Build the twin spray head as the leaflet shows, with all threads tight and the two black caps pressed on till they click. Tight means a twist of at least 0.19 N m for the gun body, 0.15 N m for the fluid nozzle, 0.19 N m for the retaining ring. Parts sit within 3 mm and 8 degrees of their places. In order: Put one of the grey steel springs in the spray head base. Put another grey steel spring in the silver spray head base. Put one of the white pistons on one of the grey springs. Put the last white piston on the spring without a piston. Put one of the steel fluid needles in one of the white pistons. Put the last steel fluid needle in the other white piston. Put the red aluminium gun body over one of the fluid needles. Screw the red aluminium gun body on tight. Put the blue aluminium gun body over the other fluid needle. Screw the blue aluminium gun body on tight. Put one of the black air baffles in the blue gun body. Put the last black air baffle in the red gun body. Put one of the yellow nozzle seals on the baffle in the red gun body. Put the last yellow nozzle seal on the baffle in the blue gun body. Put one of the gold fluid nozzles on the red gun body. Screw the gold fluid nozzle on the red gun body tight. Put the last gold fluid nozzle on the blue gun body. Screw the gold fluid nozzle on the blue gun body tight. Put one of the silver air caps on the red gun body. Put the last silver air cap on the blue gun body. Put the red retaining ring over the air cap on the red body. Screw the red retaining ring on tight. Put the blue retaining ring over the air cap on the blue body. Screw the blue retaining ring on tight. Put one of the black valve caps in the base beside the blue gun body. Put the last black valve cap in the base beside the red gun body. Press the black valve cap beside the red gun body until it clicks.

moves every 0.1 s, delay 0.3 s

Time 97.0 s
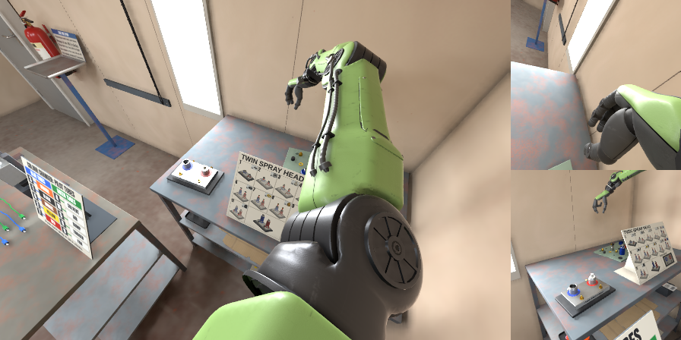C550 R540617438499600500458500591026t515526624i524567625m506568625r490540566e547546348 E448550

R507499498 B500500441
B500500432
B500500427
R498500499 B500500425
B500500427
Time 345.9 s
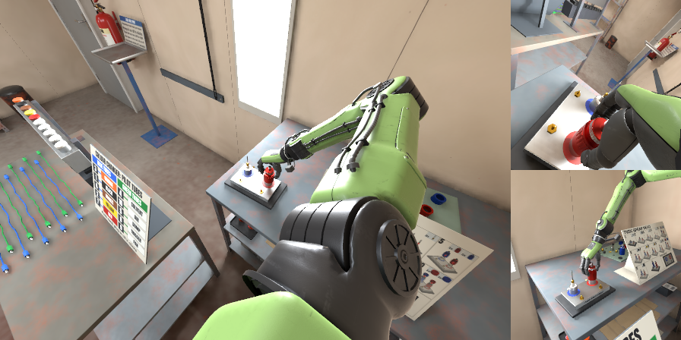C550 R516663380500600499415501552045t515516625i523576625m506576625r490540566e570558338 E448550

Rt500504499i500498499m500498499
Rt501511498i500495499m500494498r500500498
Rt501517496i499491498m500490497r500500497
Rt501518496i499490498r500500497
Rt501518496i499489498m499490497r500500497
R499500500500503500500r500500497
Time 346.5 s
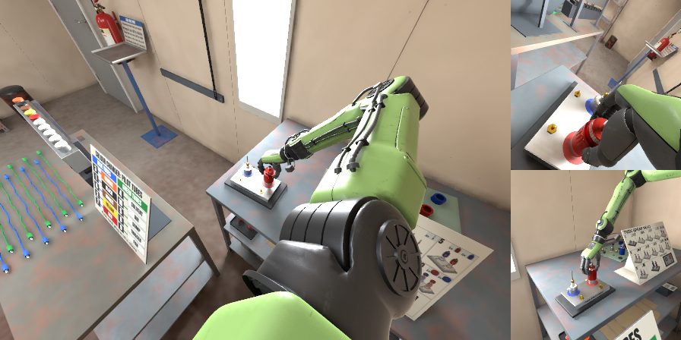C550 R516663380500600499415500552038t515520625i524573625m507574625r490540566e570558338 E448550

R499502500500509500500t501518496r500500497
R500503500500513500500r500500497
R500503500500515500500
R500503500500516500500t503519496i499492498r500501497
R501502500500516500500
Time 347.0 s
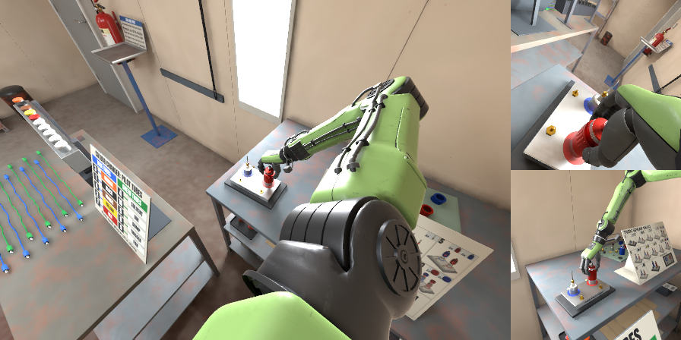C550 R515663380500600499419500559036t514520624i524571625m506572625r490541560e570558338 E448550

R501502500500516500500
R501501500499515500500t504520496r500501499
R501501499499515500500
R501500500500516500500
R501500500500516500500
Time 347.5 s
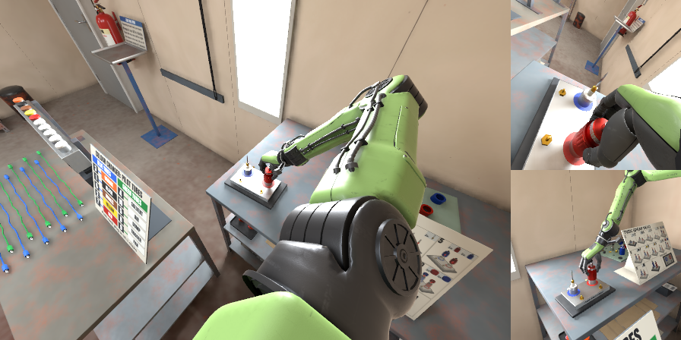C550 R515663380500600499438500579036t514520624i524571625m506572624r490542557e570557339 E448550

R501501500500515499500
R500501500500512499500
hold
R500501500500502500500t502510498i499495499m500496499
Rt501500500i500501500m500499500
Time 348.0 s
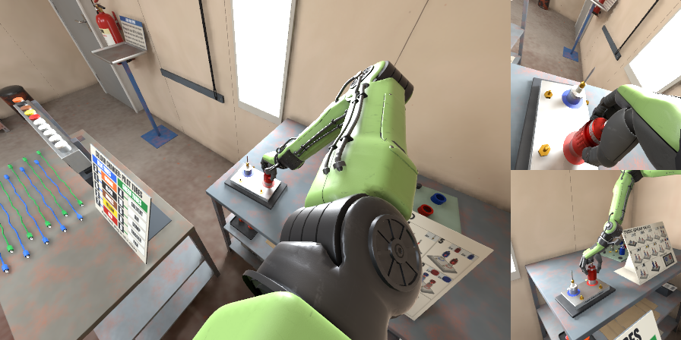C550 R516663380500600499461501592036t515520624i524572625m506572625r490542556e562553343 E448550

Rt500499500i500502500m500501500
Rt500498500i500503500m500503500
Rt500497500i500504500m500504500
Rt500493500i500507500m500508500r500499502
Rr500499505
